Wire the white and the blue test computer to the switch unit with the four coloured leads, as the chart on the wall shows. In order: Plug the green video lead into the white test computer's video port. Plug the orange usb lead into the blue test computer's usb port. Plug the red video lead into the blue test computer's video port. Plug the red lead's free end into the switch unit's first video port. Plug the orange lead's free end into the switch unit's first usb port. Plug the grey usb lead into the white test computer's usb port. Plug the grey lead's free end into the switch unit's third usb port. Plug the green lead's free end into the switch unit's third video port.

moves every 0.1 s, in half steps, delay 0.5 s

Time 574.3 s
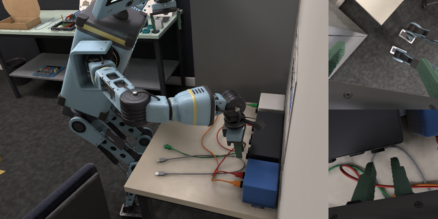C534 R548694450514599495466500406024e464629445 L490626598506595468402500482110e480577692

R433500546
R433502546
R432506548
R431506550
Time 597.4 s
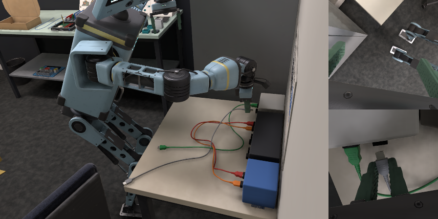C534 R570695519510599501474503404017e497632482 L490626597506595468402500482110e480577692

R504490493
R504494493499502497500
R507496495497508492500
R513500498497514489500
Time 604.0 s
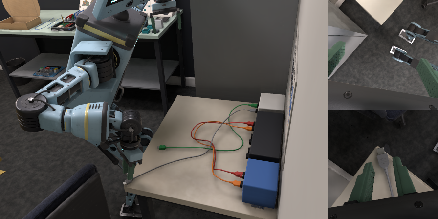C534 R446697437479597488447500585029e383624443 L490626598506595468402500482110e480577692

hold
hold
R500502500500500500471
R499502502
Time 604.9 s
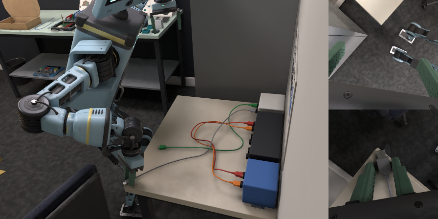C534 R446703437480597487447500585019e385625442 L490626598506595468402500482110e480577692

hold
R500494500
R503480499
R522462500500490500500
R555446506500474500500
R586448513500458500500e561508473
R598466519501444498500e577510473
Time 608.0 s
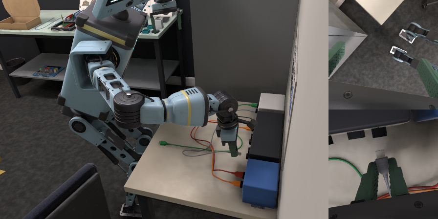C534 R544693453516599496473500404017e459628442 L490626598506595468402500482110e480577692

R507502495
R514502489501498503500
R515502492
R512500495
R505496494
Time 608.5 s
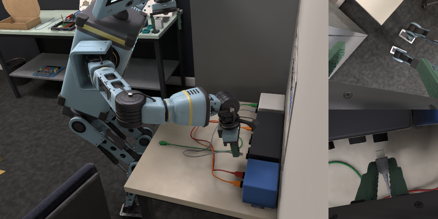C534 R545694452517599496473500404017e461628443 L490626598506595468402500482110e480577692

R502492492
R503492490499500497500
R505492491499502497500
R509496496497508492500
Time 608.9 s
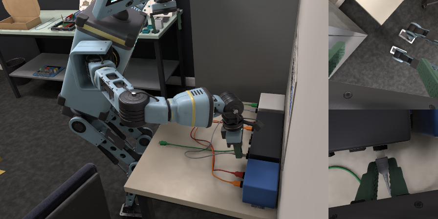C534 R548694451515599496474500403017e463629444 L490626598506595468402500482110e480577692

R513498498496514487500
R512498499497510489500
hold
R505496498497502496500
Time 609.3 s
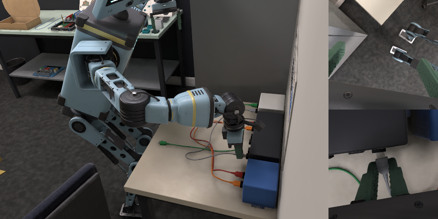C534 R548694450515599497475501403017e464629445 L490626598506595468402500482110e480577692

hold
hold
R513498498498502495500
R518498496499504493500
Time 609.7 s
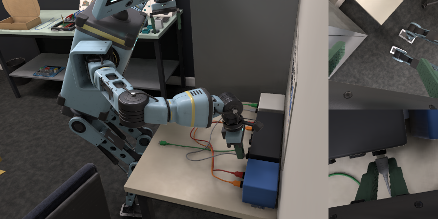C534 R549694450519598494469501405017e463629444 L489626598506595468402500482110e480577692

R521498495
R522498496
R518498496497500496500
R515498497
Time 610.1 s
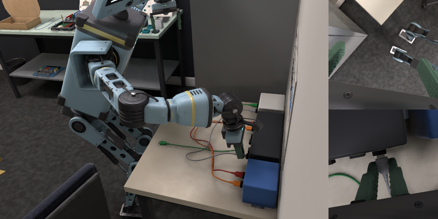C534 R549694450519598493468500405017e463629444 L490626598506595468402500482110e480577692

R510498498
R504498502e488490494
R502496501
hold
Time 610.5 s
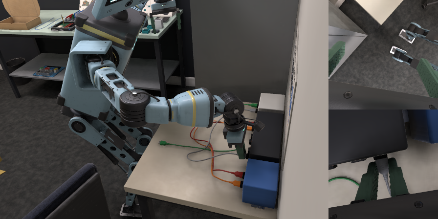C534 R550694450520598493466500406017e464630445 L489626598506595468402500482110e480577692

hold
R504496502501500498514
R504496502501500498505
hold
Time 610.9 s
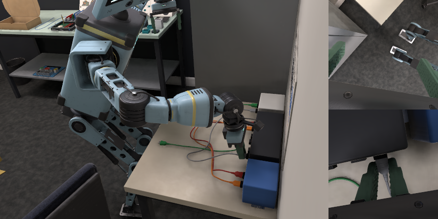C534 R550694450521597492466500406017e463629445 L490626597506595468402500482110e480577692

hold
R498498499
R497486501
R494472503500498500500
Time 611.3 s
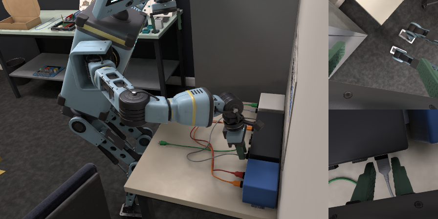C534 R551694450522597492466500406031e463628445 L490626598506595468402500482110e480577692

R474462516500486500500
R450460526500470500500
R437468530499452502500
R436480532501436503500
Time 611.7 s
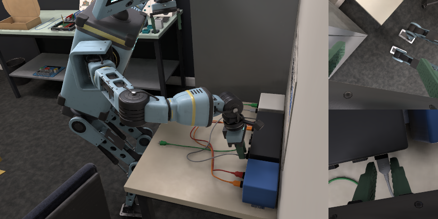C534 R550693450522597492466500406022e463628444 L490626598506595468402500482110e480577692

R438490533501428503500
R438494533501426503500
R443496531500426504500
R447496529498426504500e471494491
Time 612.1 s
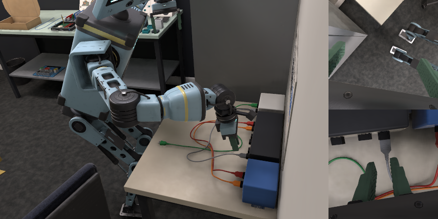C534 R543685454523597496481500402022e457626441 L490626598506595468402500482110e480577692

R449498528499426502500e474490493
R449498525499426502500e476494494
R449500525498428504500e479502496
R450502526498428504500
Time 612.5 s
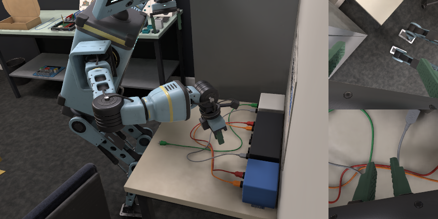C534 R530683461520598507534500406022e445626437 L490626598506595468402500482110e480577692

R453504525499428502500
R452504523499428502500
R450506522497426501500
R451508520498426499500
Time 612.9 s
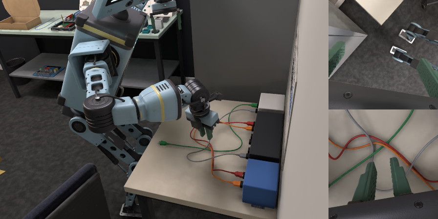C534 R519682467512598515579500438022e439625435 L490626598506595468402500482110e480577692

R448508518498426499500
R447508520497428501500
R449512521497428501500
R450516523498428499500
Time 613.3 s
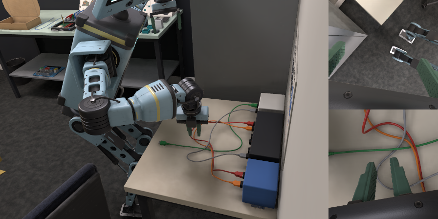C534 R508683472502598518599500488022e435625435 L490626598506595468402500482110e480577692

R445518523498428499500
R443522522498428499500
R447524520500436500500
R452524518500448500500
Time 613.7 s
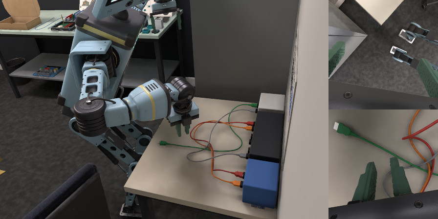C534 R497685477493599514591500542022e432626434 L490626598506595468402500482110e480577692

R464522513500462500500
R477518510500474500500
R488510505500488500500
R496504503500496500500
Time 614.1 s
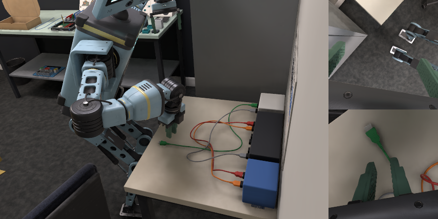C534 R485689481488599508556500583022e429627434 L490626598506595468402500482110e480577692

hold
hold
R496518503500498500509
R495538506500496500500
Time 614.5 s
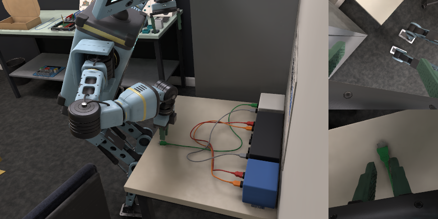C534 R478694484487599504533500595022e426627434 L490626598506595468402500482110e480577692

R495540506
R498532504
R500524500
R500516500
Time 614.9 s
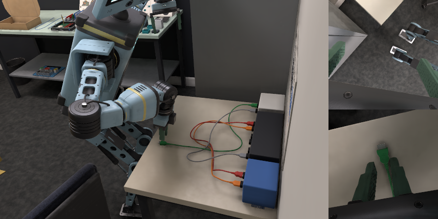C534 R478694484487599504532500595022e426627434 L490626598506595468402500482110e480577692

hold
hold
R499500497500500500469
hold
